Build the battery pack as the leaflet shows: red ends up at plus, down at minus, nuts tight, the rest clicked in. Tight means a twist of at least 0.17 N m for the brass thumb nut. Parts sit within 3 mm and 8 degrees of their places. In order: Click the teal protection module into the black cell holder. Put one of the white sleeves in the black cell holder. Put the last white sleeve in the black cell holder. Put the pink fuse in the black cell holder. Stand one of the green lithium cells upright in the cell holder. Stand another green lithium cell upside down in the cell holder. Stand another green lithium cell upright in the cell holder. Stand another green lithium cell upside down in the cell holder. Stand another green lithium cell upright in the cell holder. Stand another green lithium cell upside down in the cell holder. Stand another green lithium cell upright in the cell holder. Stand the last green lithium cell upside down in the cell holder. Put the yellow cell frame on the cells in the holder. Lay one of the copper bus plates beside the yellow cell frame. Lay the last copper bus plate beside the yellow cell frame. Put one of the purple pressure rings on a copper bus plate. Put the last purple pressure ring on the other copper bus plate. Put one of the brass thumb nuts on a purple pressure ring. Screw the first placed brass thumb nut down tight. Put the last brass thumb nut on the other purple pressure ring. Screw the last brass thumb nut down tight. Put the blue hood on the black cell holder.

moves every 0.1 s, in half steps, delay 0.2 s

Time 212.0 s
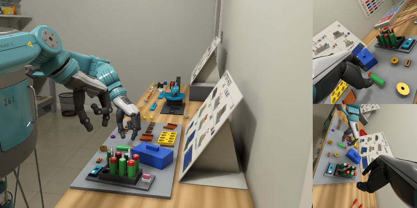C515 R465559414520597484570497571014t515526624i516567625m506543574e410520337 L478593473503599484419511558014t515475624i516435625m506456574e434549565

R502502545489466493500 L504498499508532487500t500501500i500501500m500500501
R500502544487464490500 L504500499507534489500t499501501i499497501e506478501
R500500544487464490500 L504500499509534489500t499503501
R502500545487466490500 L502498498510534487500
R502502545487466490500e530488530 L502498498510534487500
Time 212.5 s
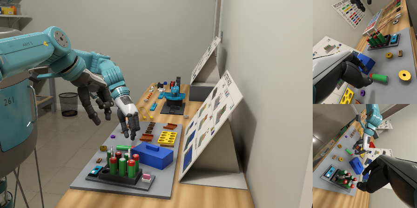C515 R466560426533593481544502590014t515526624i516567625m506543574e419520343 L479592473510599491442514580012t515473624i515435625m506457574e435545565

R500502544489466491500 L502498500510534487500
R500500544489466493500 L502496498510534487500
R500502544487466492500 L502498498510534487500
R502502545487464490500 L504498499510534487500
R502502545487464490500 L504500501510534487500
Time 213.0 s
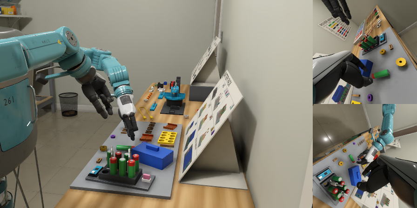C515 R467560437546587483516511598014t515526624i516567625m506543574e427517351 L480592473520598495471511595013t515473625i515433626m506456574e436540564

R502502545489466491500 L502498498510534487500
R502500545489466491500 L502498498510532487500
R501502542487466492500 L502498500510532487500
R501502542487466490500 L502500500509532489500
R503502543487466490500 L502500500505522493500e507490493
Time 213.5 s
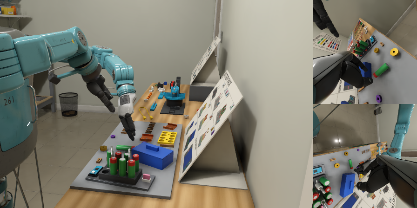C515 R468560449557581490486522596014t515526624i516567625m506543574e434516360 L481591472530595496501504600013t515473625i515433626m506456574e438538563

R503500541489468493500e518486536
R501500526493478495500e511490526
hold
hold
hold
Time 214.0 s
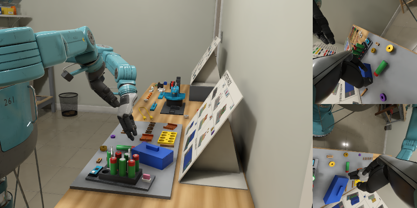C515 R468560459564577498464533587014t515526624i516567625m506543574e439514369 L482591473534594495514501599013t515473625i515433626m506456574e439536562

hold
hold
R500500500
L497512496502498500500
L491536491
L491548489
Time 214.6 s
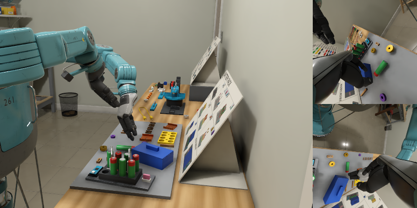C515 R468560459564577498464532588014t515526624i516567625m506543574e439514369 L482591473534594495514500599013t515473625i515433626m506456574e439536562

L497544494
L504532497
L506524499
L506514499
hold
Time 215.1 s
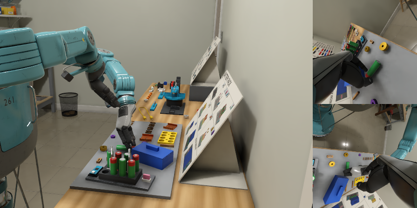C515 R468560459564577498464532588014t515526624i516567625m506543574e439514369 L481601471534594496513500599013t515473625i515433626m506456574e440541559

hold
Lt500495500i500504500
Lt500493500i500506500
hold
Lt500494500i501507500
L500504502t501498499i501504499
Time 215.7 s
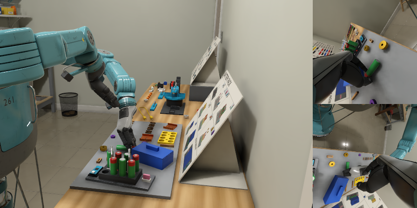C515 R468560459564577498464532588014t515526624i516567625m506543574e439514369 L481602470534594495513500599008t515470625i515436626m506456574e440542559

Lt501494498i501509497m500500499
Lt501489496i502514495m500500497
Lt501486496i502515495
Lm500500497
Lm500500497
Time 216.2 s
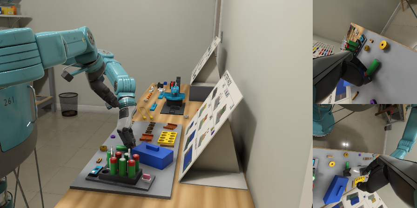C515 R468560459564577498464532588014t515526624i516567625m506543574e439514369 L481602470534594495513500599005t515467624i515438626m506456573e440542559

L500502502502500500500m500500497
L500492502m500500497
L500480502
L503462494501498510500t501489496i502512496m500500497
L503454488501496520500t501493498i501508498m500500497
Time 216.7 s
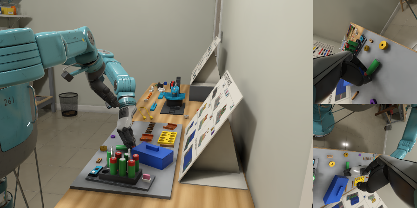C515 R468560459564577498464532588014t515526624i516567625m506543574e439514369 L481601471534594496513499599004t515467624i515439626m506456568e440541559

L506454485502496529500t501494498i501507498m500500497
L506462483504496535500
L504466480503496537500
L504470480503496537500t500492498
L506472481502496534500t500493498
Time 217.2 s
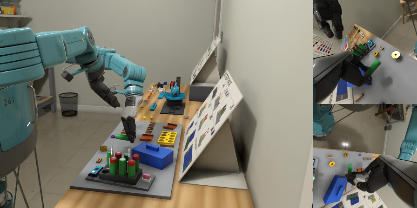C515 R468560459564577498464532588014t515526624i516567625m506543574e439514370 L481591467512599499510500600005t515468624i515439626m507456565e443537553

L506474483502496534500t500492498e518490450
L506476483504496535500t501491498i501509498e517488446
L506476481504496535500t501492498i501507498
L504478480504496535500t501491498i501509498m500499499
L506480483504496535500t501490497i501510497
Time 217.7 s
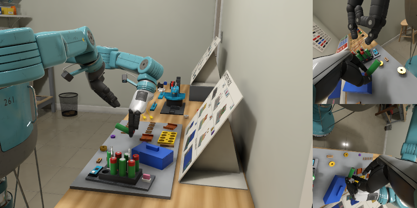C515 R468560459564577498464532588014t515526624i516567625m506543574e439514370 L482584463480598501506500600005t515467624i515439626m507456564e448535540

L506480483504496535500t501488496i502511496
L504482482502496533500t501487496i502513496m500500499
L502488488501498520500t501486495i502514495
L501496496501498508500t502488496i502512496
Lt501492498i501508498
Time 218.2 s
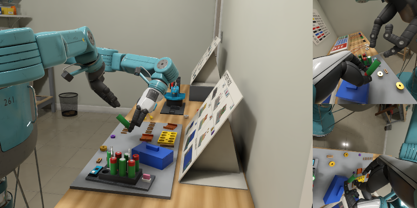C515 R468560459564577498464532588014t515526624i516567625m506543574e439514370 L482578458452587502503500600005t515467624i515439626m507455563e451535523

Lt501494498i501506498m500500501
hold
Lm500500502
hold
hold
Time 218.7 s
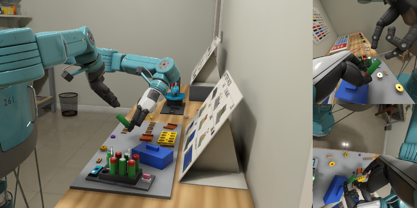C515 R468560459564577498464532588014t515526624i516567625m506543574e439514370 L482578458450587502503499600006t515468624i515439626m507455564e451535520

R500520500499500494500
R500538500500500486500
R502542502500500486500
R506534501499500490500
R510526501
R512518500
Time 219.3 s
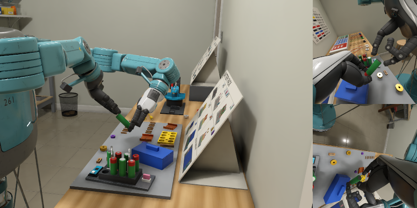C515 R469566459569572497467535588014t515526624i516567625m506543574e439517369 L482578458450587502502499600005t515468624i515439625m507455565e451535520

R508510499
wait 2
Rt500502500i499498500
Rt500505500i500496500
Ri500495500
Rt500504500i500495500
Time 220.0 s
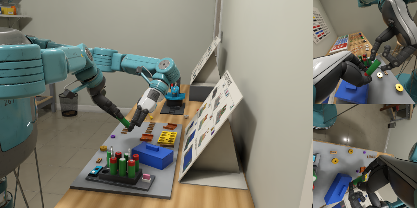C515 R471570459571571497467536587014t515526624i515567625m506543574e440520370 L482578458450587502502499600005t515468624i515439625m507455565e451535520

Rt500504500i500495500
Ri500495500
Rt500501499i500497499
Rt500506498i501493497m500500498
Rt501512497i502489496m501500497
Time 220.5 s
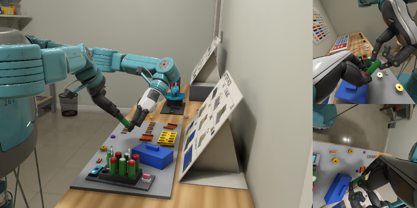C515 R471570459571571497467536587006t515531625i515561626m506543574e440520370 L482578458450587502502499600006t515468624i515439625m507455565e451535520

Rt501513496i502489496
Rt501513496m500500497
Ri502489496m500500497
Ri502488496m500500497 Lt501495499i501505499
Rm500500497 Lt500498500i500502500
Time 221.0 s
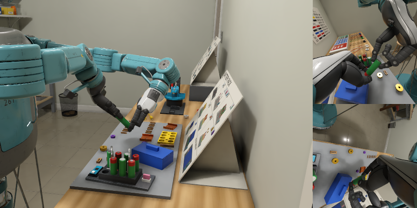C515 R471570459571571497467536587004t515532624i516560625m506543570e440520370 L482578458450587502503499600005t515468624i515439625m507455565e451535520

L502498500t500501500i500499500
Rm500500497 Lt500501500i500499500
L502496500t500502500i500498500
Rm500500497 Lt500502500i500498500
L502496500t500504500i500496500m500500501
L509478509502496498500t500504500m500499503
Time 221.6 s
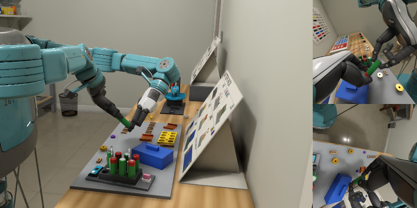C515 R471570459571571497467536587004t515532624i516560625m507544565e440520370 L482578458450587502502499600008t515469624i516437626m507455565e451535520

Rm500501499 L515458522502488496500m500501506
L509458541505478493500m500501506
R500496498500502502500 L497472556507470489500m500500503e489474618
R498484482500504512500 L486480563507468489500m500500502
R499468464503506525500 L482484562507466489500m499500502
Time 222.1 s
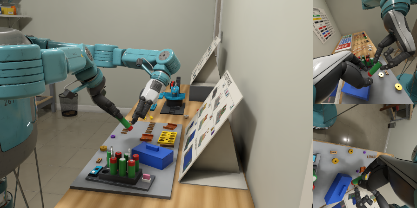C515 R471570459571571497467536587005t515532624i516560625m507544563e440520370 L484571462453588500494497600014t515474624i516433626m507456570e451531527

R498460449504508533500 L482486562507466489500m499501503
R497458445506508535500 L482484562507466489500m500500502
R497460443505508537500 L480486562507468489500m500500501
R497462443505508537500 L480488562509468489500e452470577
R497468443505508539500e481496473 L482488562509466489500
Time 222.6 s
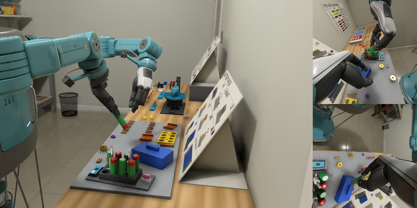C515 R470563449554584496465526590005t515532624i516560625m507545563e435517362 L481567479464593494464492593014t515474624i516433626m506456574e443525557

R497474443503508539500 L482488562509466489500
R499482443503508537500 L480488560508466487500
R499494443503508537500 L480490562509468489500
R499516443503508537500 L482490560509468489500
R498542449504506533500 L482490560509466489500
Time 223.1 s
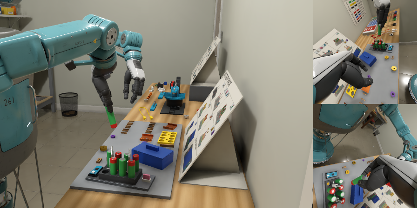C515 R468555434523597498466510593005t515532624i516560625m507545563e431517355 L476564495477597492436491577014t515474624i516433626m506456574e429519575

R498568467501504520500e492534487 L480490562509466489500
R500578486501502508500e493530491 L480490562509466489500
R500554498 L480490562510466487500
Rt502512496 L480490560510468487500
R500502500498500500500 L480492560509468489500
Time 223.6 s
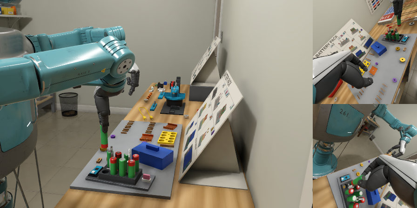C515 R467567424500600500469500595005t515532624i516560625m507545563e428525352 L472561511489599494415494553014t515474624i516433626m506456574e415517586

L481492554507470491500
L490496535505480495500
L496498514
hold
hold
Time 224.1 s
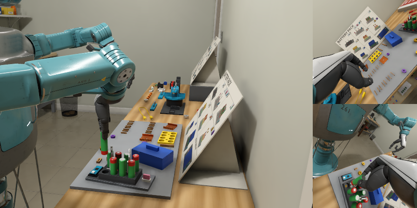C515 R467570424500600500469500595005t516532624i516560625m507545563e428526352 L468559525500600499404500529014t515474624i516433626m506456574e403519592

hold
R500520502504500501500
R500544500506500503500
R500560498
R500560500
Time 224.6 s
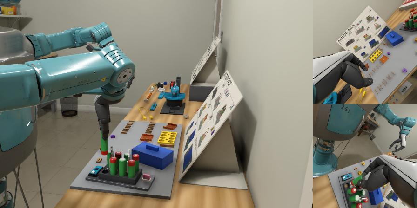C515 R467571424500600501469499595005t516532624i516560625m507545563e428526352 L467559525500600500404500528014t515474624i516433626m506456574e403519592

R500546502
R500530500
R500514500
hold
hold
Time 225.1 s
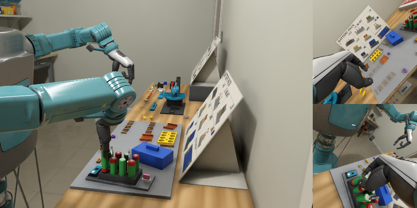C515 R467584424499600502469498595005t516532624i516560625m507545563e428533352 L468559525500600500404500528014t515474624i516433626m506456574e403519592

hold
hold
R500506500
R500512500
R500516500
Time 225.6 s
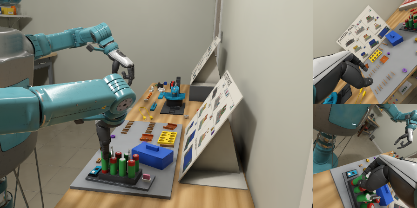C515 R467585424499600502469498595005t516532624i516560625m507545563e428533352 L468559525500600500404500528014t515474624i516433626m506456574e403519592

R500514500
R500508500
hold
R500500500
hold
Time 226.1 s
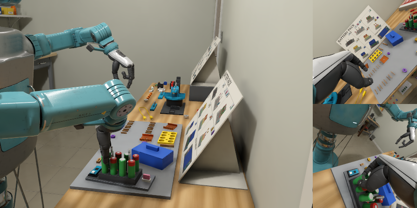C515 R467588424499600502469498595005t516532624i516560625m507545563e428535352 L468559525499600500404500528014t515474624i516433626m506456574e403519592

hold
Lt500502500i500498500m500500501
Lt500509502i500488502m500499510
Lt500522502i503476502m499491532
Lt500530500i505472500m498463547
Lt500529497i506475496m499442538
Li506485496m502449517
Lm502473502
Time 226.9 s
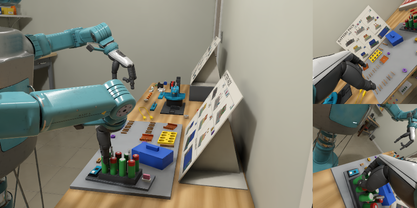C515 R467588424499600502469498595005t516532624i516560625m507545563e428535352 L468559525500600500404500528051t515494627i518409628m505446608e403519592

Lm501489499
Lm500496500
hold
hold
hold
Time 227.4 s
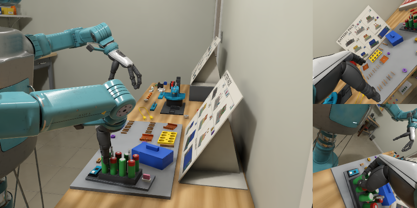C515 R467588424499600502469498595005t516532624i516560625m507545563e428535352 L468559525500600500404500528096t515512623i524398625m506394625e403519592

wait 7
Rt501510497i501490497 L517512492500498498500t500494502i500499500m500501500
R500498500t500504499i500496499 L537528480t500488502i500505500m500507500
Rt500499500i500501500 L556544471500496500500t500485501i500510500m500512500
R502496500 L569552464t500489500i500511500m500511500e569498462
Rt500498500i500501500 L577556461500496500500t500493500i500508500m500511500
R500496500500502500500t500498500i500502500e500488498 L580558460500494498500t500499500i500501500m500502500
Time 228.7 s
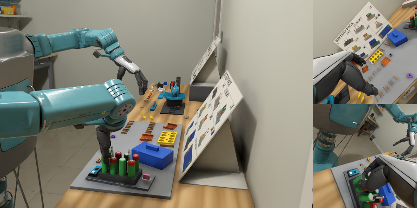C515 R467588424499600502469498595007t516531624i516562625m507545563e428535352 L476566521499600500404500526079t515499625i524406626m506403625e410519589

R499480496500506500500t500498500e495484491 L578560459500494498500t500498500i500500499m500501500
R499464492500510500500i500502500m500500501e488480484 L578560459500494498500t500501500i500498500m501500500
R498460486500520500500i500502500m500498504 L578558459t500497500i500501500m500503500
R497468479500532500500m500499507 L580558460498496498500t500493500i500504501m500505500
R497474475500538500500t500499501i500502500m500500505 L575556461500494498500t500490500i500505500m500506499
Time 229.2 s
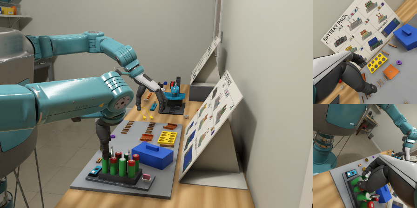C515 R467582423499600502474498597010t516529624i516564625m507544564e427532351 L497581510499600500402499522071t515495625i524409625m507409625e428522576

R497476473500538500500i499501500m500500503 L567548464500494498500t500502500i500501500m500501500
R497478475500536500500m500500502 L541530479i500500499
R497480475500536502500m500500502 L517510492
R495480475500536502500m500500502
R497480475500538500500m499500502 L500498500
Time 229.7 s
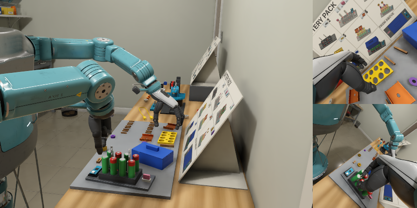C515 R466576417500600502507498600012t515528625i515566625m507543570e418528342 L512593502499600500402499519065t515493625i524413625m506412625e440529561

R497482475500538500500m499500502
R497482475500536500500m500500502e468484482
R497484475500536500500e466482482
R497484475500538500500m500501502
R497482475500538500500
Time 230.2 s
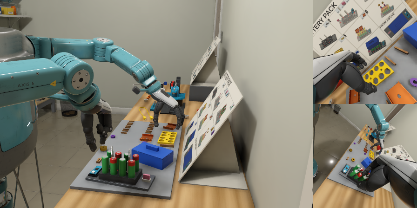C515 R465571411500600502540498592012t515528625i515566625m506543573e409525336 L512592502500600500402500519067t515494625i524413625m506412625e440529561

R497482475500536502500
R497484475498536502500
R497484475498538500500
R497484475500538500500 L500500500
R497484475500536500500
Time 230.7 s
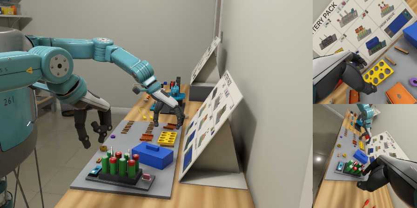C515 R464567404500600501568499573012t515528625i515566625m506544574e401522332 L512593502500600500402500519067t515494625i524413625m506412625e440529561

R497484475500536500500
R499484476500538500500
R497484475498538502500
R497484475498536502500
R497486475500536500500
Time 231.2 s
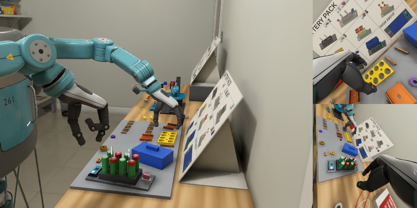C515 R464562398500600501589499546012t515528625i515566625m506544574e396522330 L512592502500600500402500519067t515494625i524413625m506412625e440529561

R499486478500534500500
R500490486498522500500
R501496496
R500500500500502500500
hold
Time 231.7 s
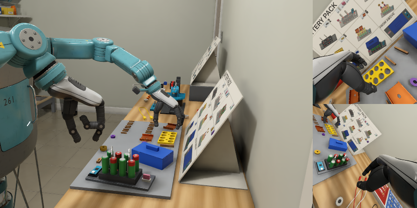C515 R463559392500600500598500521012t515528625i515566625m506544574e394521330 L512593502500600500402500518067t515494625i524413625m506412625e440529561

hold
L503520488
L504540480498500498500e510516481
L502544482
L501534492
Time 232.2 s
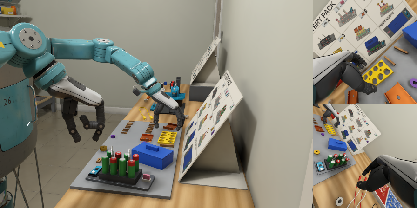C515 R463559393500600500598500521012t515528625i515566625m506544574e394521330 L512595501500600500402500519067t515494625i524413625m506412625e441530560

L501526496
L500520498
hold
L500504500
hold
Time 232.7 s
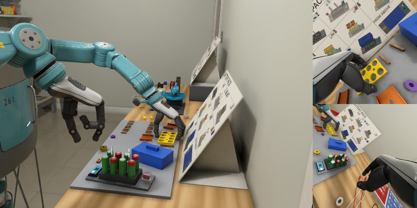C515 R463559393500600500598500521012t515528625i515566625m506544574e394521330 L513602499501600499402501518067t515495625i524413625m506412625e442534557

Lt500497500i500506501m500505500
hold
Li500505500
Li500504500m500505500
Li500504500m500505500
Lt501496500i500505500m500505500
Li500505500m500505500
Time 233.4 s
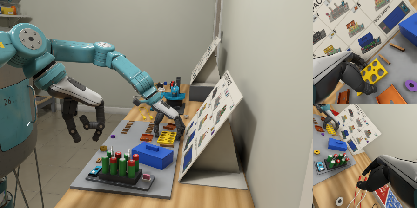C515 R463559393500600500598500521012t515528625i515566625m506544574e394521330 L513602499501600499402501518062t515495625i524419626m506416625e442534557

Lt501501500i500500499m500505500
Li500499500m500505500
Lm500505500
Lm500505500
Lm500506500
Lt500496500i500502500m500502499
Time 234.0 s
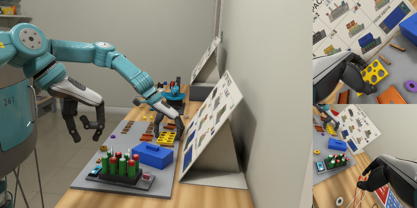C515 R463559393500600500598500521012t515528625i515566625m506544574e394521330 L513602499501600499402501519059t515495625i524421626m506421626e442534557

Lt500492500i500504499m500503499
hold
Li500503499m500504499
L500504502t500493500
hold
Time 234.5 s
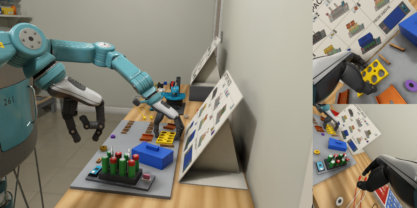C515 R463559393500600500598500521012t515528625i515566625m506544574e394521330 L513602499501600499402501518057t515494625i524423625m506422625e442534557

hold
L500492502t500494500
L498478498500502500500m500503500
L490462481500512500500t500495500i500502500
L481458461500524500500
L474462448500534500500t500496500
L473468442500538500500e507478489
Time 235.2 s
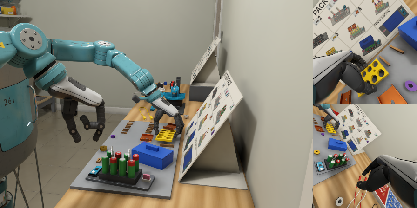C515 R463559393500600500598500521012t515528625i515566625m506544574e394521330 L512598498501600499402501522056t515494624i524423625m507422625e442532558

L471472440500538500500
L471472440500538500500i499501500m500502499
L469476440500540500500
L471476442500540500500
L471478442500538500500
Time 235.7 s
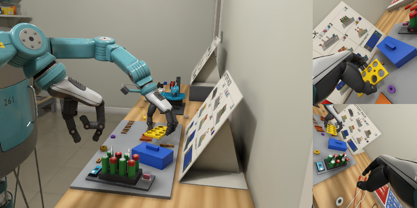C515 R463559393500600500598500521012t515528625i515566625m506544574e394521330 L505590483501600500415501552057t515495624i524423625m507423625e443527555

L471478442498538502500
L471478440498538502500e512492471
L471478440500538500500
L471480440500538500500
L471480440500540500500
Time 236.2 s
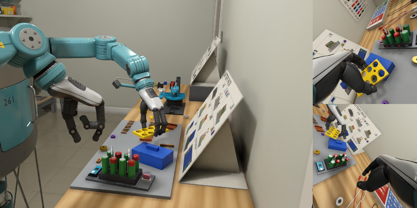C515 R463559393500600500598500521012t515528625i515566625m506544574e394521330 L497584467500600499438501578057t515495624i523422625m507422625e446525549

L471482442500540500500
L471482442500538500500
L471484442500538500500
L471484440498538500500
L471484440498538500500
